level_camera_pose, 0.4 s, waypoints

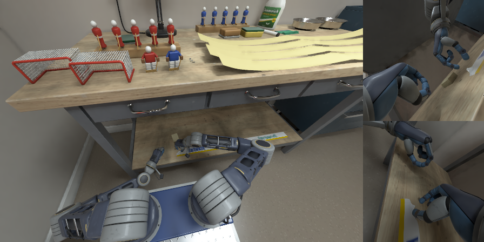R -14 774 421, 0 100 0, -87 0 49, 9, tips 13 23 104, 13 55 105, 5 36 62, -8 34 55. L -124 754 406, 33 55 77, -21 84 -51, 0, tips 14 -34 90, 16 -42 91, 6 -38 53, -8 -36 47. Head -10 48. Camera 1057, 0 75 67, 100 0 0
R497694355500600500413500549009t500500500i500500500m500500500r500500500 L469688352533555577479584449000t500500500i500500500m500500500r500500500 E500500

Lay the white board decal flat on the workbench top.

R496696355500600500427500568015t500496500i499504500r500499500 L469688352533555577479584450000t504481486i504517486r500501500
